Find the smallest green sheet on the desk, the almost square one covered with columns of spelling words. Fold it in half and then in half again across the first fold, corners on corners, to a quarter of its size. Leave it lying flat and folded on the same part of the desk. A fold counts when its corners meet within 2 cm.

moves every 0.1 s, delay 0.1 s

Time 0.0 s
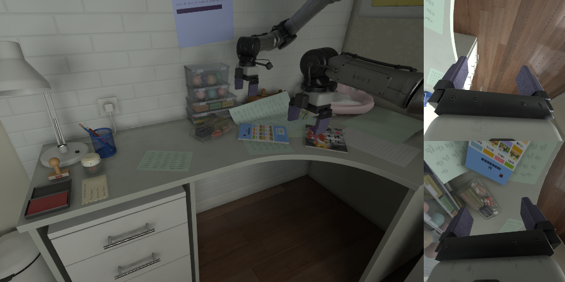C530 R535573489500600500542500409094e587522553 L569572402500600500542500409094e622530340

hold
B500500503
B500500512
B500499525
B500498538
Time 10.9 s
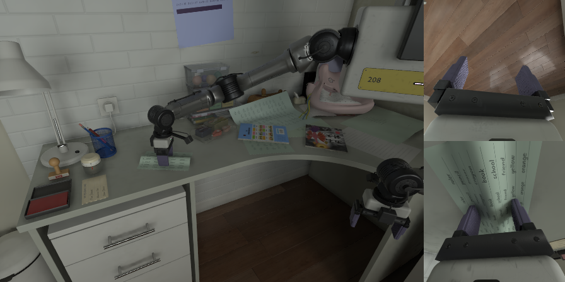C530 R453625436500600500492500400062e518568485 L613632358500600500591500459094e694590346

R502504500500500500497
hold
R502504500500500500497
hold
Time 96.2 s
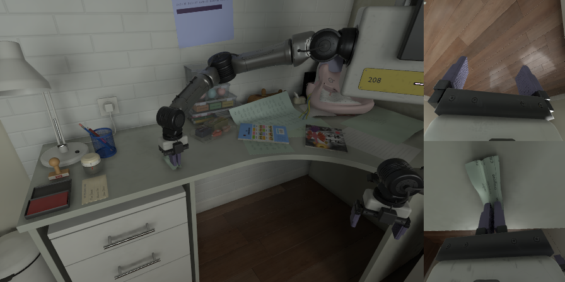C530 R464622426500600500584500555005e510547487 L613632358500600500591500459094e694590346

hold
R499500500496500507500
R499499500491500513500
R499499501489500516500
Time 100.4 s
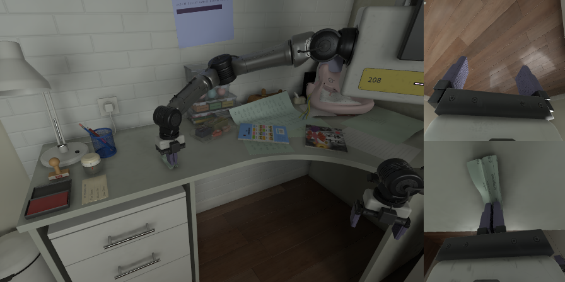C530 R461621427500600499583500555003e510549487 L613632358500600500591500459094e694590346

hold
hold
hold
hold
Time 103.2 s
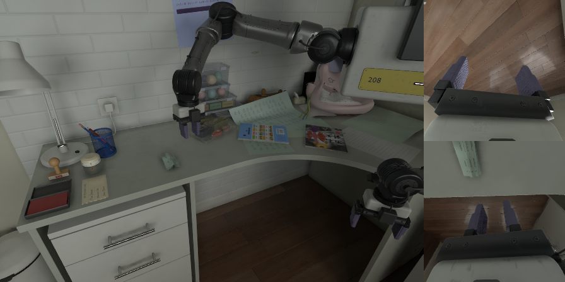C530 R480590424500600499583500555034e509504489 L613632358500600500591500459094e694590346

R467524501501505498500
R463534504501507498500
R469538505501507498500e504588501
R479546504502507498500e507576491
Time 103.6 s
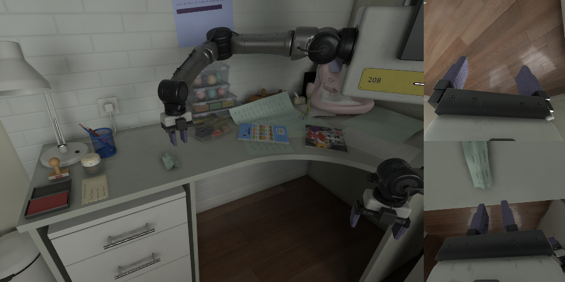C530 R468600425503600500587497549023e508524490 L613632358500600500591500459094e694590346

R488548500502506499500
R494540499501505499500
R498527500501502499500
R499517501
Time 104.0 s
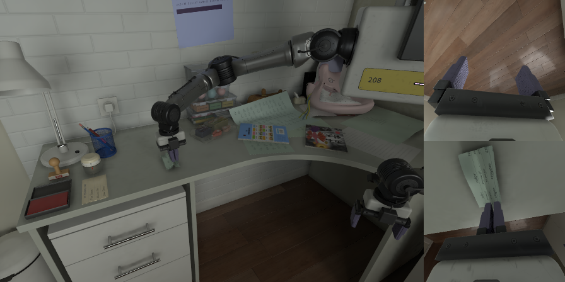C530 R463617425506600502591494542003e510549486 L613632358500600500591500459094e694590346

R499513500
R500510499
R500508500
R500507500
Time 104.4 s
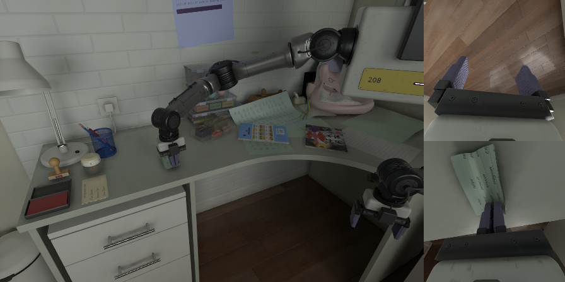C530 R463622425506600502590493542003e511554484 L613632358500600500591500459094e694590346

R501505500
R501504500
hold
hold
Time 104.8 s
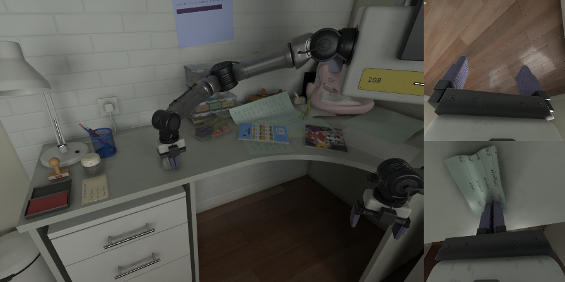C530 R463624425506600503590493542003e512555484 L613632358500600500591500459094e694590346

hold
R501499500
R501497500
R500496500
R500495500
R500493500499500501500
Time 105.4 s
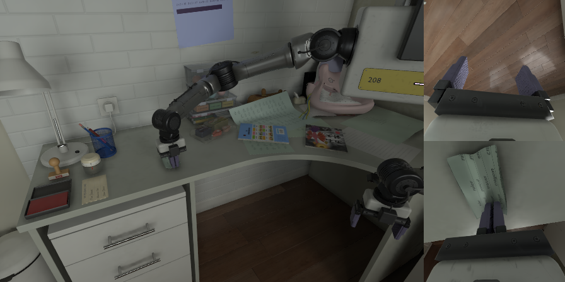C530 R463623425506600503590493542003e511554484 L613632358500600500591500459094e694590346

R500492500499500502500
R500492501499500503500
R500492500499500503500
R500490500498500503500
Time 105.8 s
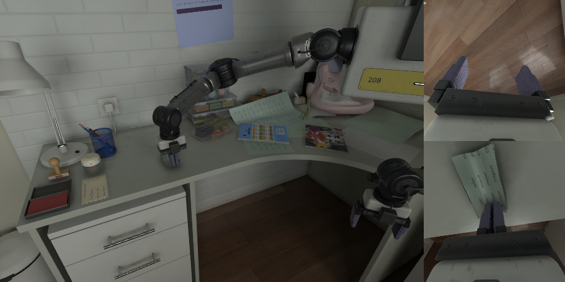C530 R463620425504600502591496542003e511551486 L613632358500600500591500459094e694590346

R500488500
R500491500499500501500
hold
hold
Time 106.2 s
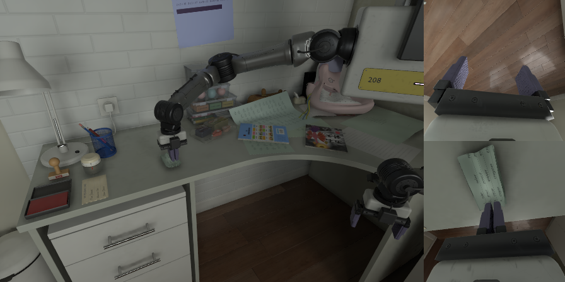C530 R463616425500600500591500542003e510547488 L613632358500600500591500459094e694590346

hold
R503480500500500500540
R507459500500500500540
R513451499500500501540
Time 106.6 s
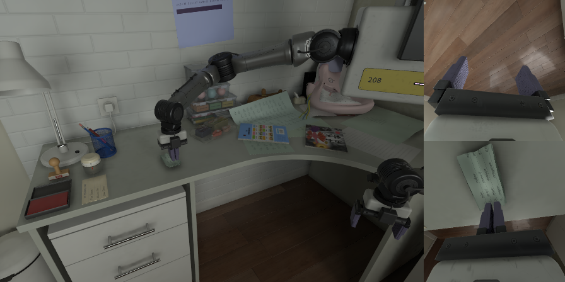C530 R464614425501600499591500542003e510544489 L614632358500600500591500459094e694590346

R521457497500500500540e494420498
R532464495500500499540e498417491
R538470496e504433494
R530482499
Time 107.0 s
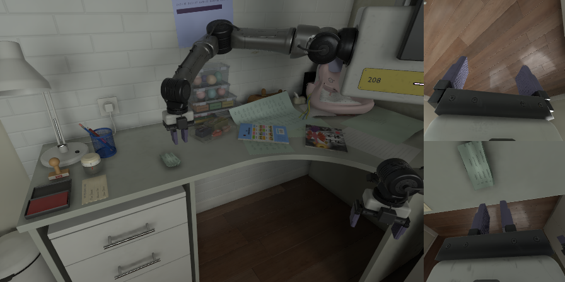C530 R472595424499600499591501542028e508514489 L613632358500600500591500459094e694590346

R514492500
hold
hold
R500500500
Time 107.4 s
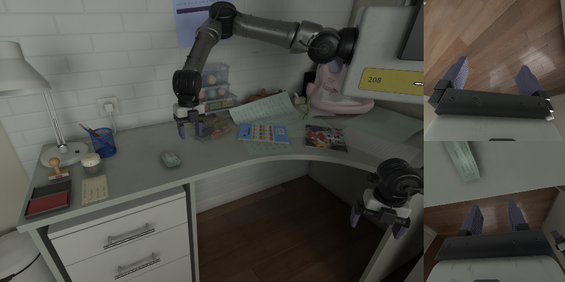C530 R480591424500600500591500542050e509504489 L613632358500600500591500459094e694590346

hold
hold
hold
hold
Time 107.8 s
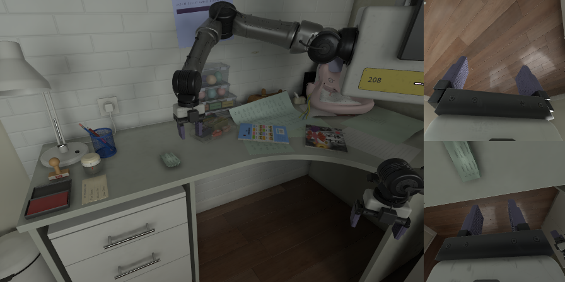C530 R480591424500600499591500542050e509504489 L613632358500600500591500459094e694590346

hold
hold
hold
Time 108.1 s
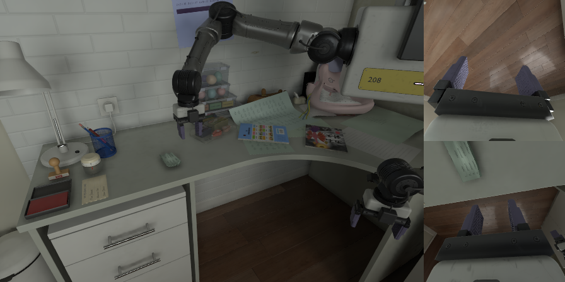C530 R480591424500600499591500542050e509504489 L613632358500600500591500459094e694590346

hold
hold
hold
hold
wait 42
done
